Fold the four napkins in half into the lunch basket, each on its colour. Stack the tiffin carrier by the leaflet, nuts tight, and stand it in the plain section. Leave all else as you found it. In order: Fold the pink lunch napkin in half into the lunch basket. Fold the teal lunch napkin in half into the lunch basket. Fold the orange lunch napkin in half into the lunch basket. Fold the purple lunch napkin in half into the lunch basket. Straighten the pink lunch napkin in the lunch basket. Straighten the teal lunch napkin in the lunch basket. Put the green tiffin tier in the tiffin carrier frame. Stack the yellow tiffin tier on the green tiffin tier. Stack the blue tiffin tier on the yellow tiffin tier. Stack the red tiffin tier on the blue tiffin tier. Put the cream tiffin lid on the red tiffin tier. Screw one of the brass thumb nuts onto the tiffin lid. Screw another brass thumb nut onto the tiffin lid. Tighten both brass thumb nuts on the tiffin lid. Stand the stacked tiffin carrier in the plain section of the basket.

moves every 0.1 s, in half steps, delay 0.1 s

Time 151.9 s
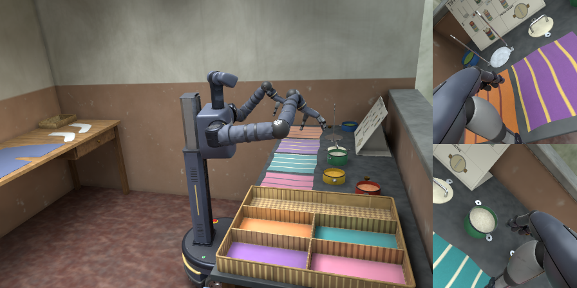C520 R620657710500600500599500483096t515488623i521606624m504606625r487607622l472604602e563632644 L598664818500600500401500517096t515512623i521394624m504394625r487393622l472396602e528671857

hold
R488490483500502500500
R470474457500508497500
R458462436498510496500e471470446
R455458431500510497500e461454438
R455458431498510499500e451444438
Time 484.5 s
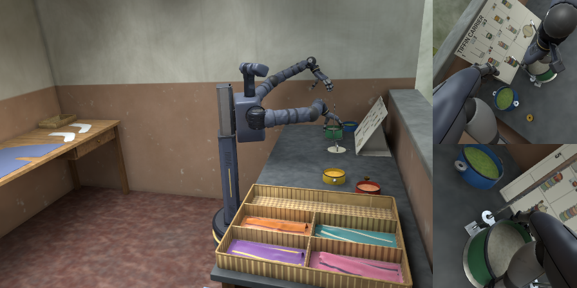C520 R683699816500600491600500506096t515490623i521609621m504610625r488607622l471605601e627646743 L675639867499600499444500583096t515528614i521379614m504378615r487378611l471382591e595623905

hold
R497498500
R497500500
hold
R499500502
hold
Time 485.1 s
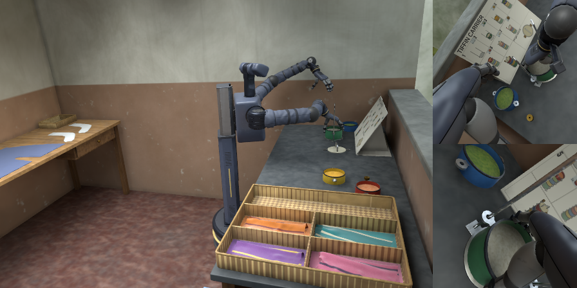C520 R683700816500600491600500506096t515491623i521609621m504610625r488607622l471605601e627646743 L676639867499600499444500583096t515528614i521379614m504378615r487378611l471382591e595623905

hold
R497498500t497516502i499488504m501486502r501492502
Rt499505501i500496501m500495501r500497501
Rt500499500i500501500m500501500r500501500l500501500
Rt500498500i500502499m500502499r500502499l500502498
Rt500497500i499502498m501503498r501502498l500503498
Rt500498499i499503497m501503497r501503498l500505497
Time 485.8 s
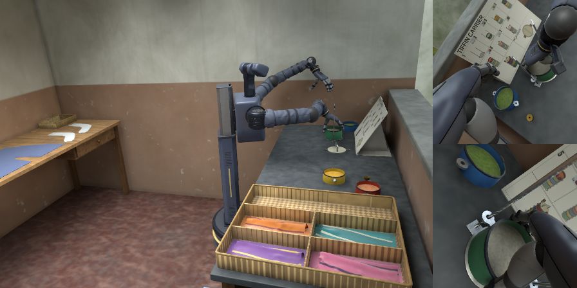C520 R683700816500600491600500506096t515487623i521612620m504613624r487610621l471606601e627647743 L675639867499600499444500583096t515528614i521379614m504378615r487378611l471382591e595623905

Rt500489495i500514490m500510492r501507495l500511492
Rt505483488i500516488m500511490r500510493l499512490
Rt499485489i500511492m500506494l500506494
Rt499494495i500502499m500500499r499505496
R500500500t496501500i500497504
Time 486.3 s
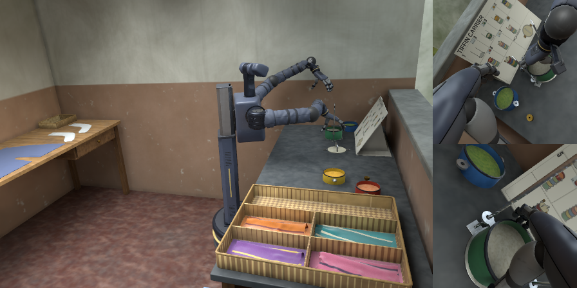C520 R682700816501600491600500506096t518470613i521627608m504624614r488620613l471618591e627646743 L675639867499600499444500583096t515528614i521379614m504378615r487378611l471382591e595623905

Rt499502502i500494505
Rt500502501i500495504 L500500500
Rt501502501
hold
hold
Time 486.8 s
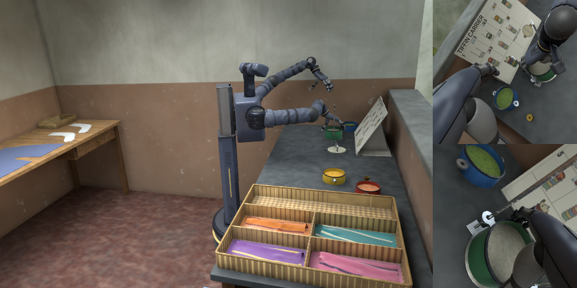C520 R683700816500600491600500506096t515473614i521621614m504621616r487621612l472616594e627646743 L675639867499600499444500583096t515528614i521379614m504378615r487378611l471382591e595623905

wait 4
R501500498
hold
hold
hold
R500480500t500496498i500503498m500503498r500503498l499504496
R500462500
R500454500r500503498
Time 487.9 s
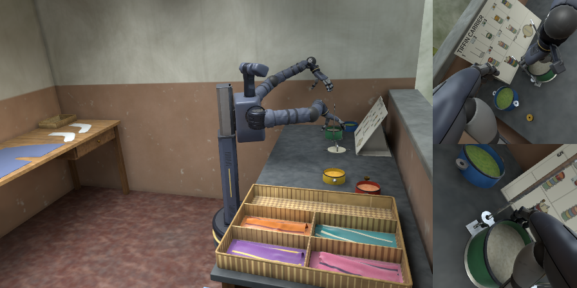C520 R683699816500600491600500506096t515472614i521622614m504622616r487622612l472616593e627646743 L675639867499600499444500583096t515528614i521379614m504378615r487378611l471382591e595623905

R500452500l499503497
R502436501
R503422500
R501412498l500502498e496450502
R498412499e493448502
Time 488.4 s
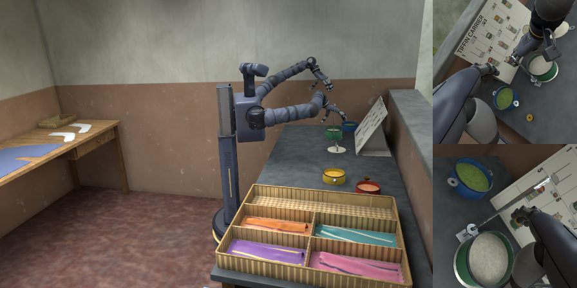C520 R683683816501600491600500506096t515469612i521624612m504624614r487625610l471619590e627638744 L675639867499600499444500583096t515528614i521379614m504378615r487378611l471382591e595623905

R498414499e492452507
R498418499e490446507
R500414500e484436511
R500412497e483444512
R498414486510502500500e491464488
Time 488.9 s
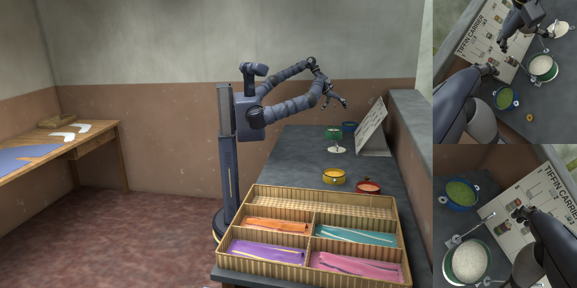C520 R683660816500600491600500506096t515469612i521624612m504624614r487625610l471621589e624623745 L675639867499600499444500583096t515528614i521379614m504378615r487378611l471382591e595623905

R497426468520504503500e503482457
R492450444
R485472431
R480484427502500501500
R480486427
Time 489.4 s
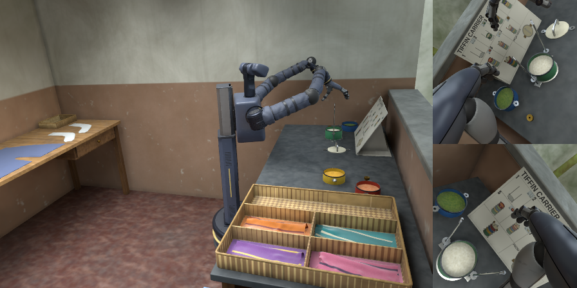C520 R681643805500600500600500504096t515469612i521624612m504624614r487625610l471621589e624618734 L675639867499600500444500583096t515528614i521379614m504378615r487378611l471382591e595623905

R481494426
R479504424e493504422
R478510423e492506421
R477510425
R476510429
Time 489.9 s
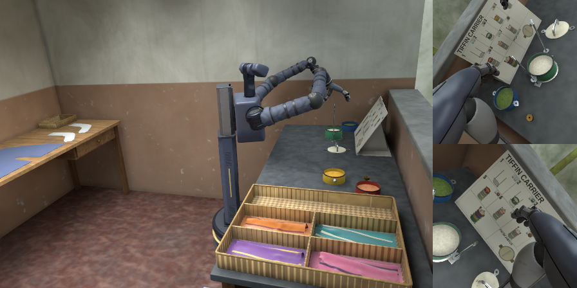C520 R675642785499600500600501504096t515469612i521624612m504624614r487625610l471621589e623619712 L675639867499600499444500583096t515528614i521379614m504378615r487378611l471382591e595623905

R476510429
R477510428
R477512425
R475516424e467514430
R473522422e461516428
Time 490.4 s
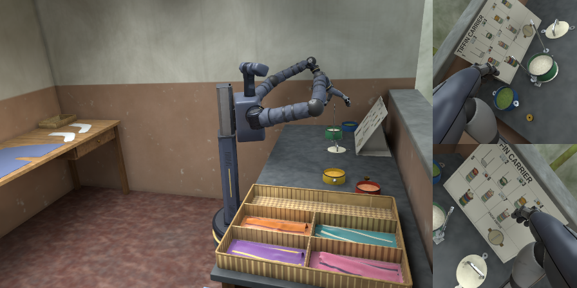C520 R669645766499600500600501504096t515469612i521624612m504624614r487625610l471621589e618624693 L675639867499600499444500583096t515528614i521379614m504378615r487378611l471382591e595623905

R473524422
R473524422
R473524422
R473524422
R472524424
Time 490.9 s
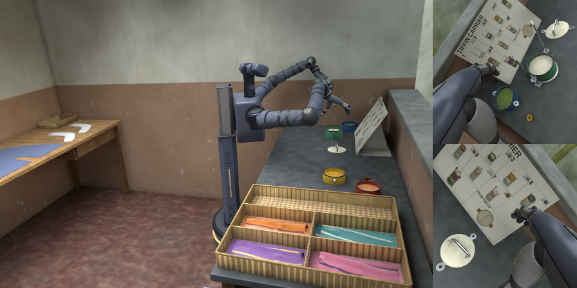C520 R662652745499600500600501504096t515469612i521624612m504624614r487625610l471621589e606630673 L675639867499600499444500583096t515528614i521379614m504378615r487378611l471382591e595624905

R472524424
R473522422e434518445
R472520421e429514449
R472520421e423514452
R472522421
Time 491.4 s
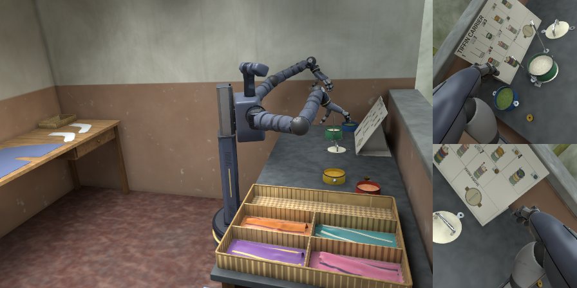C520 R654658724499600500600501504096t515469612i521624612m504624614r487625610l471621589e589636658 L675639867499600499444500583096t515528614i521379614m504378615r487378611l471382591e595623905

R472524424
R472524424
R472524421
R473524420
R473524420
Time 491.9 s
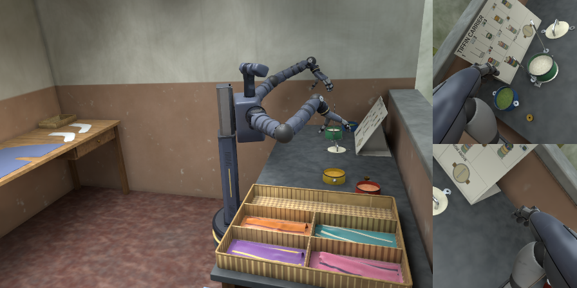C520 R647664703499600500600501504096t515469612i521624612m504624614r487625610l471621589e567640648 L675639867499600499444500583096t515528614i521379614m504378615r487378611l471382591e595623905

R473522422
R474526428
R476532432
R476536432
R476540432
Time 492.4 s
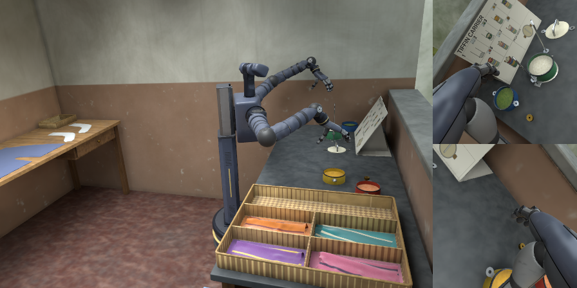C520 R640672683499600500600501505096t515469612i521624612m504624614r487625610l471621589e546642645 L675639867499600499444500583096t515528614i521379614m504378615r487378611l471382591e595624905

R477540435
R477538435
R477538435
R477536438
R485522461
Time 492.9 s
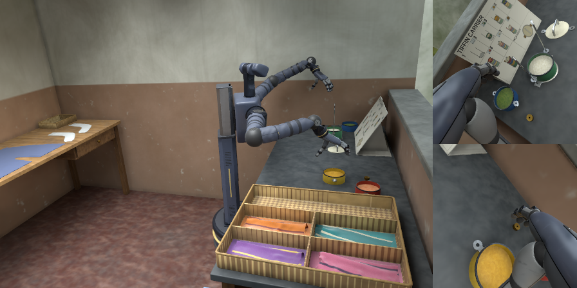C520 R634682665499600500600501505096t515469612i521624612m504624614r487625610l471621589e532641647 L675639867499600499444500583096t515528614i521379614m504378615r487378611l471382591e595624905

hold
hold
hold
hold
R504518498498498499500
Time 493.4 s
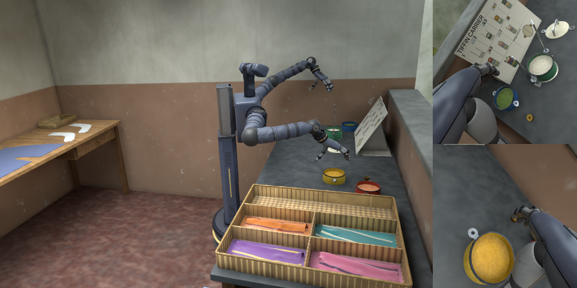C520 R632685660499600500600501504096t515469612i521624612m504624614r487625610l471621589e529640647 L675639867499600499444500583096t515528614i521379614m504378615r487378611l471382591e595623905

R508538496498496499500e505508496
R511548496501496498500
R510546497
R504542498500498500500
R500536500
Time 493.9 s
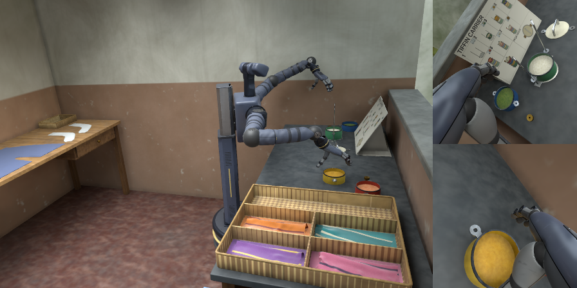C520 R634694659500600500600500507096t515469612i521624612m504624614r487625610l471621589e531641647 L675639867499600500444500583096t515528614i521379614m504378615r487378611l471382591e595623905

R500534500
R498536499
R500534497
R500532500
R500518500
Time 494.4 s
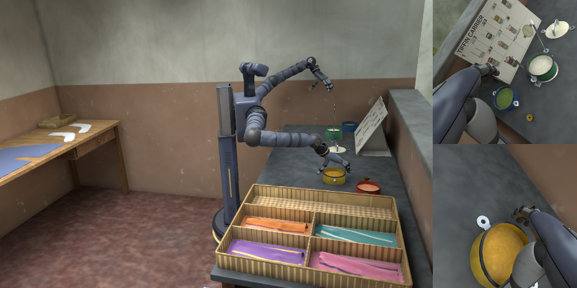C520 R634704659500600500600500508096t515469612i521624612m504624614r487625610l471621589e532641647 L675639867499600499444500583096t515528614i521379614m504378615r487378611l471382591e595623905

R500506500
hold
hold
Rt500505503i500495504m500495504r500496503l501496504
Ri500494504m500494504r500495504l501495505
Ri500494505m500494504r500495504
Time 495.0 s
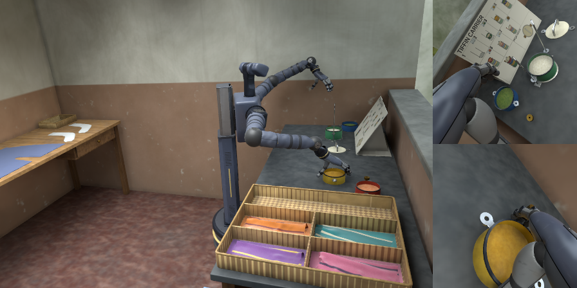C520 R634706659500600500600500507096t515471613i521622614m504622616r487623611l471619591e533641646 L675639867499600500444500583096t515528614i521379614m504378615r487378611l471382591e595623905

Rt500502501i500494504m500494504r500495504l500495504
Ri500494504m500495504r500495503l500495504
Rt500502501i500493504m500495503r500495503l500495504
Rt500503502i500494503m500494503r500495503l500495504
Rt500504502i500499500m500494503r500496503l500495504
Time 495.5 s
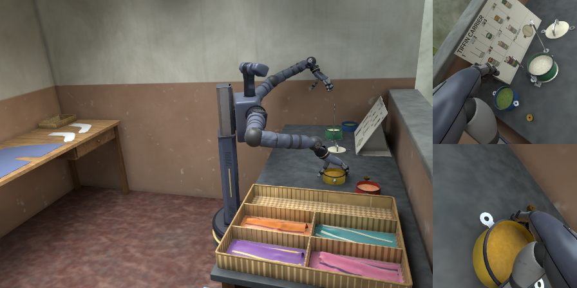C520 R634706659500600500600500507096t515476616i521613620m504614622r487615617l472611597e533641646 L675639867499600499444500583096t515528614i521379614m504378615r487378611l471382591e595623905

Rt500505503m500495503r500496503l500495503
Rt500505502m500495502r500495503l500494504
Rt500504503i500501500m499500500r500494503
Rt500505503i500501500r500494502
Rr500498500l500498501
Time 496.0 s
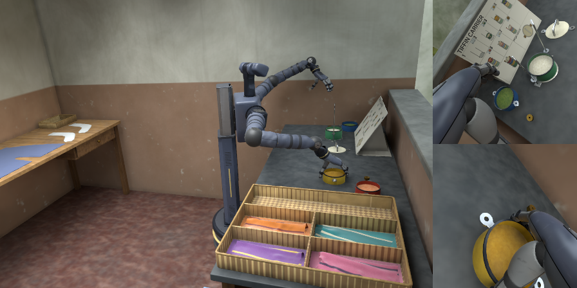C520 R634706659500600500600500508096t515482620i521613620m504610624r487608621l472603603e533641646 L675639867499600499444500583096t515528614i521379614m504378615r487378611l471382591e595623905

Rt500506502i500497501m500497501r500499500l500501500
Rt500516503i500490503m501493501
Rt500528505i500485505m501489502r500497501
Rt500530504i499484505m500487502r500495501
Rm500486502r500493502l501500500
hold
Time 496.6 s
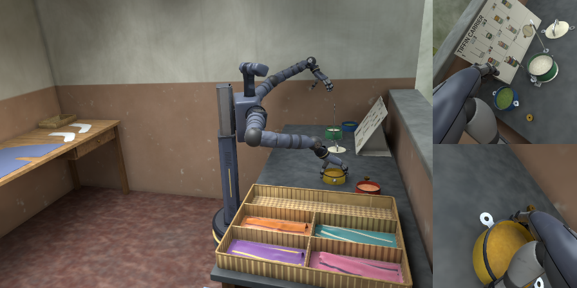C520 R634706659500600500600500508096t515490622i521609621m504609624r487607621l472602603e532641647 L675639867499600499444500583096t515528614i521379614m504378615r487378611l471382591e595623905

R500502500t500525503r501490502
Rr501491502l500499500
R500500500
R500490500
R503478500t497524502m502485501r501490502l499503498
R503462500
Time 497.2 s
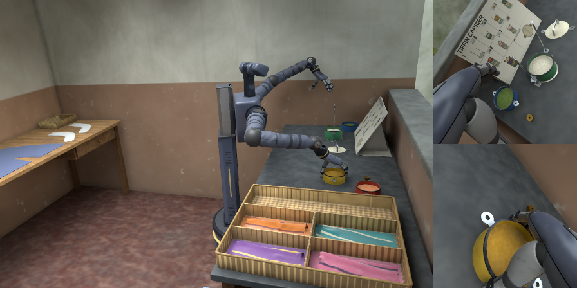C520 R634705659500600500600500508096t518492623i522610621m502610624r486607621l472602603e532641647 L675639867499600500444500583096t515528614i521379614m504378615r487378611l471382591e595623905

R502450501t494522502m503484502r502490502l500504498
R502446501
R502446507t493521501m502484502r503489503
R510444530
R522442554
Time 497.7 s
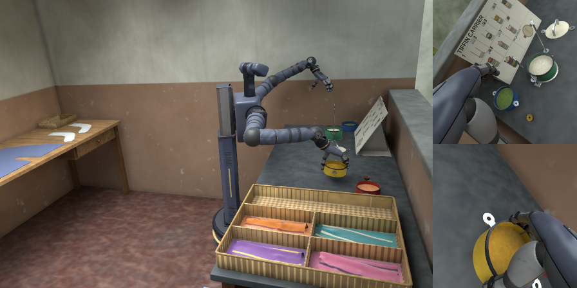C520 R634692660500600500600500507096t517493624i522608622m504610624r486608621l472606601e531640647 L675639867499600500444500583096t515528614i521379614m504378615r487378611l471382591e595623905

R527440568t493521501i498488503r503491502l500499501
R527440570
R525440569
R523444562t494520501m502483502r503490503l500498501
R513466540
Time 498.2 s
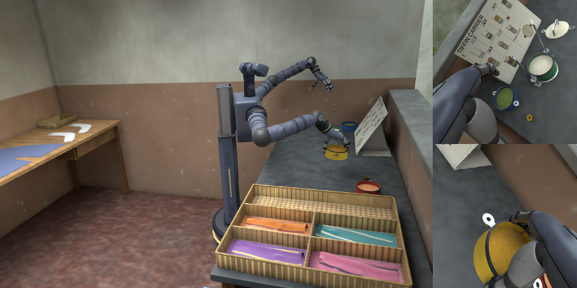C520 R641677677500600500600500507096t515493624i522608622m504610624r487608621l472605602e542641646 L675639867499600500444500583096t515528614i521379614m504378615r487378611l471382591e595623905

R505486514
Rr503487503l500501499
hold
R501498506
R514486535500500497500
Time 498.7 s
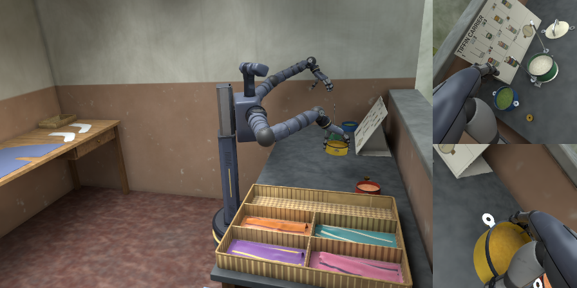C520 R642674681500600500600500507096t515493624i522608622m504610624r487609621l472604602e547641645 L675639867499600500444500583096t515528614i521379614m504378615r487378611l471382591e595623905

R525474566498500496500
R530466580498498496500
R530464580499498494500t495519501i497489503l500501500
R528466579499500494500e574490515
R528466579499500494500e576486519
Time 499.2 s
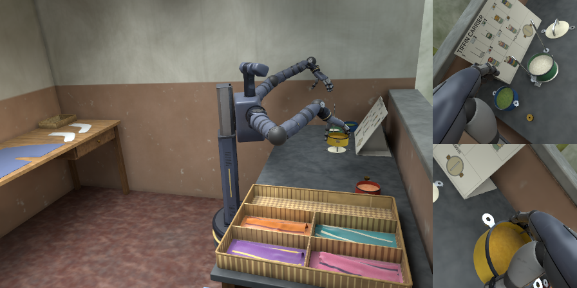C520 R649667698503600499600497508096t515493624i522608622m504610624r487609621l472606601e561642647 L676639867499600500444500583096t515528614i521379614m504378615r487378611l471382591e595623905

R528466579t496519501m502482502r503486503l500498501e578484523
R528466579501498496500
R530464580499498494500
R528466579499498494500t496518501l500501499
R528468579499500494500
